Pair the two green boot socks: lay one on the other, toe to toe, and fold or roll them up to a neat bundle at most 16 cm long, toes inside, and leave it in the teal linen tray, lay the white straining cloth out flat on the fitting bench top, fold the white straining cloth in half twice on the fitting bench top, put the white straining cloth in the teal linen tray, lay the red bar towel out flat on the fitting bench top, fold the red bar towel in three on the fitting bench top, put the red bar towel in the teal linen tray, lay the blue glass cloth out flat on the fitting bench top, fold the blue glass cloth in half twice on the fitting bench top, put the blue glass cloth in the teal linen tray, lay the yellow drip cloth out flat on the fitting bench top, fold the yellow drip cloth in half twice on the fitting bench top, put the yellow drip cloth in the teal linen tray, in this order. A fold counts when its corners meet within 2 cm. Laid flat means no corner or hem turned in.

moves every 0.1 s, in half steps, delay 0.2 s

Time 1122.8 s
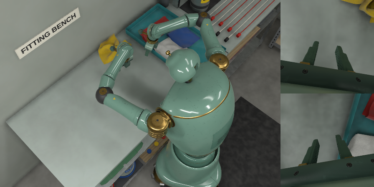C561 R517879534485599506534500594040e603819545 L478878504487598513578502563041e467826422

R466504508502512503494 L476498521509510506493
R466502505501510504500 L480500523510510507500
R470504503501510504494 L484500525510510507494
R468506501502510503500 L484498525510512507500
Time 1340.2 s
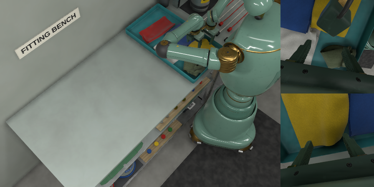C561 R615883563498600499427499569072e669803610 L590866541510599505571496429075e544802476

R502458489496500498500
R504464489
R506468491497498500503
R504474492
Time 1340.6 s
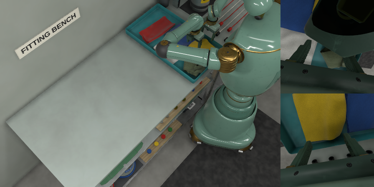C561 R615873562499600496428502569076e670796611 L590866541510599505571496429075e544802476

R502482493499500498500
R502490493
hold
hold
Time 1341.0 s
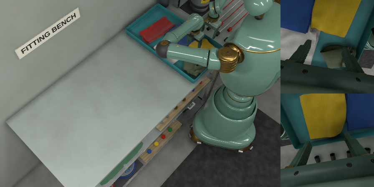C561 R616867561499600494427503568079e670792611 L590866541510599505571496429075e544802476

hold
R494498502500500500503 L496498501501500502506
R486492511503500500507 L485494506502500503507
R476486518 L471488512
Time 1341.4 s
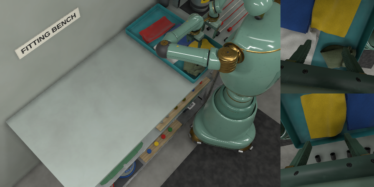C561 R616867561499600494427504568079e670792611 L590866541510599505571496429075e544802476

R468484524504500502506 L461484514504500502506
R460482527504502502500 L452482516507500502500
R454482529506502501505 L446484518505500504505
R454484529506500501500 L443490521505500504500
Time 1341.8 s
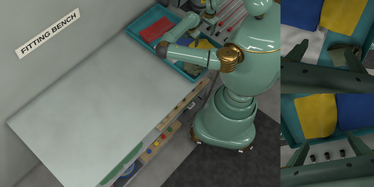C561 R610863567499600496427502569092e670790611 L582863544509599507571499429088e543800474

R456488531505500504504 L443496521505500504506
R456492535 L443498518505502504500
R456492535505500504504 L445496517507502502505
R457492532505498504500 L446498518507502502500
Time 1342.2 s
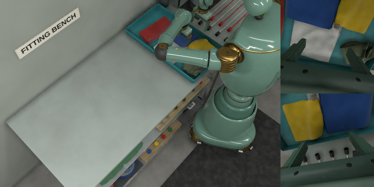C561 R599860574498600499428499569101e667788609 L569861548507599511570503429099e542800470

R454492529504498505503 L448500521507502502504
R458494527504498505500 L456500521
R466496521504498505500 L463498518505502504500
R476498511502496503500 L478496514505504504500
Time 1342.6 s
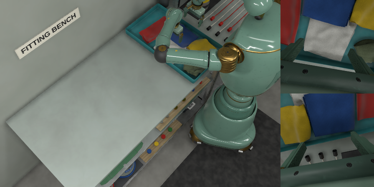C561 R589859582496600501427496569108e663788608 L556861553506599515570506428108e542801468

R487498502502496503500 L492496509504504502500
R497500492 L505496504
L514496499
hold
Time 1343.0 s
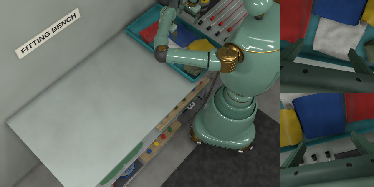C561 R583858588494600503428493569108e661789606 L549861556505598517570509429108e542802469

hold
R515502476 L530500493
R524504472499496498492 L540502490500508500493
R535508466498498497500 L554504485499508498500
R544512462496500498492 L563508480498506497492
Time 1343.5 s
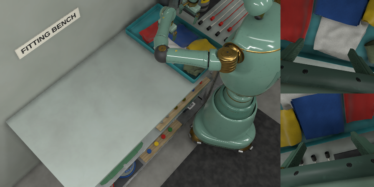C561 R584859587493600503428493569108e661789606 L549861556505598517570509429108e542802469

R549518458496500498492 L570512477498506497492
R552522456498500497492 L575514476496506495500
R553522457498500497492 L570516477496506495492
R554522459495502496492 L566518475495504496500
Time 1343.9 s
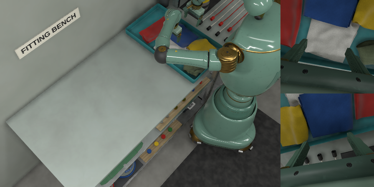C561 R591861583494600501429495571092e665790608 L558863553507599515569506428093e542803468

R553524457495502496492 L566520475496504498492
R550526457496502498492 L568522477498504497500
R546528461499504498494 L565526476498504497494
R542528463499504498493 L560526477499504498500
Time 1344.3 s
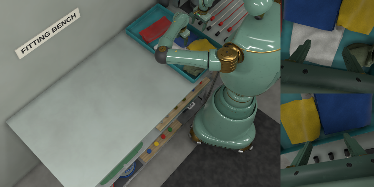C561 R602866575496600498430499572076e669793610 L572867549510599512568503426077e542805469

R542528463500504500500 L559526478500506500494
R544528465500504500495 L562526479
R545528464500504500500 L563526480501504502494
R546530461501504502495 L561530481503506500500
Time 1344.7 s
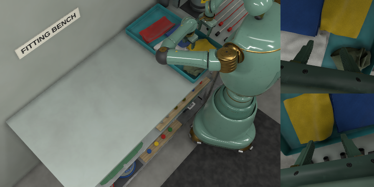C561 R611872567496600497433500574064e671796611 L584872544512599511565501424065e544809471

R543530460501504502500 L556530485502506499496
R538530464502504499500 L552528486500504500493
R530524470 L540524490
R522518476500502500500 L528520491
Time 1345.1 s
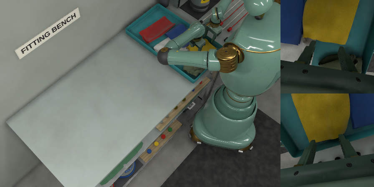C561 R620878560495600497435499576054e673801611 L597878541512598512562502422055e546814475

R512510483 L514510492500502500500
R507504490502500499503 L506504495
hold
R502502496500500500495 L505502496
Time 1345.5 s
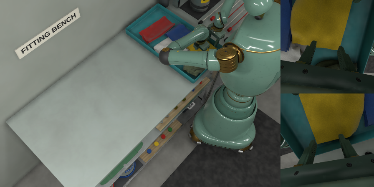C561 R624882556495600496437499577054e672804611 L602882539512598512561502421052e548818477

R503502498500500500500
hold
hold
hold
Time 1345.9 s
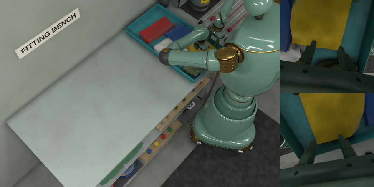C561 R624882556495600496436499577052e672804611 L602882539513598512561502421052e548818477

R502508493 L505506496
R504516492 L508512497
R504524492 L509520498
R504528492 L509526498
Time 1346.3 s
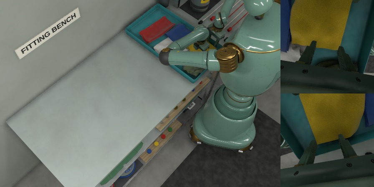C561 R624882555495600496436499577052e672805611 L603883539513598512561502421052e548818477

R504530492 L508530497
R505530494 L506528495500500503500
R505524494502500499500 L505524496
R504518495 L506518498
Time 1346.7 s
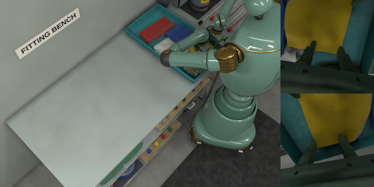C561 R624888555495600496436499577052e672809610 L603888540513598512561502421052e550822477

L505510496
hold
hold
hold
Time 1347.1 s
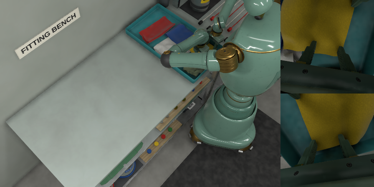C561 R624891555495600497436500577052e672811609 L604891540512598512561502421052e551824477

R504504495 L505502496
R504506495 L505504496
R504508495 L505506496
L505508496
R506506495 L505508496
